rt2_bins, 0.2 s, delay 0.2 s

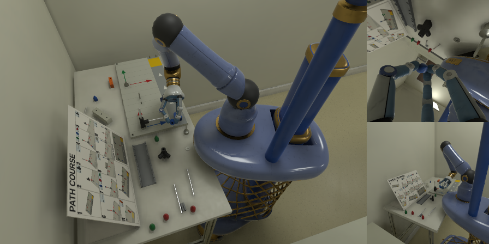R 309 -8 139, -10 89 -45, -98 -17 -10, 10, tips 0 -28 146, 6 2 147, -5 1 147. Base. Camera 238 611 868, 4 -64 -77, -100 -5 -1

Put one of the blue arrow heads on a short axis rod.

0 130 120 127 129 145 101 230 128 128 128 128 128 128 128 128 128 128 128 128
